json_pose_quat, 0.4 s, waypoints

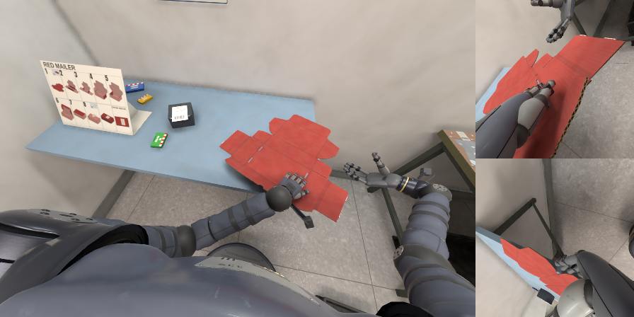R 597 -384 869, 47 82 31, 16 27 -95, 96, tips 15 -12 123, 21 106 124, 4 106 125, -12 107 122, -27 102 103. L 405 -119 782, 9 2 -100, -84 54 -6, 31, tips 55 -104 74, 27 -144 96, 5 -155 100, -18 -145 97, -40 -123 85. Base. Camera 118 19 1407, 56 14 -82, 24 -97 0
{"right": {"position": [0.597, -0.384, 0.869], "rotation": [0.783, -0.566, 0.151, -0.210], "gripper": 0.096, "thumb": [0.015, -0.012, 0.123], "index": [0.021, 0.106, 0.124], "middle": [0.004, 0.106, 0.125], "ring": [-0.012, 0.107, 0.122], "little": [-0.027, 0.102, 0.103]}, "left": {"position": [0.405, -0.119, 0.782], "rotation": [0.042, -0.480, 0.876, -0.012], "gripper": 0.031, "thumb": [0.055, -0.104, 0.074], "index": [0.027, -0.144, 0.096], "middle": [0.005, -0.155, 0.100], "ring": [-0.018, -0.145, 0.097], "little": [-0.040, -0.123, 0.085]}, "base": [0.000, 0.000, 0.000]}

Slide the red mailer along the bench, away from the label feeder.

{"right": {"position": [0.604, -0.383, 0.854], "rotation": [0.776, -0.572, 0.159, -0.214], "gripper": 0.076, "thumb": [0.015, 0.002, 0.125], "index": [0.021, 0.092, 0.125], "middle": [0.004, 0.092, 0.125], "ring": [-0.012, 0.092, 0.122], "little": [-0.027, 0.087, 0.109]}, "left": {"position": [0.403, -0.118, 0.771], "rotation": [0.027, -0.475, 0.879, 0.018], "gripper": 0.015, "index": [0.027, -0.142, 0.099], "middle": [0.009, -0.140, 0.115], "ring": [-0.018, -0.144, 0.097]}}
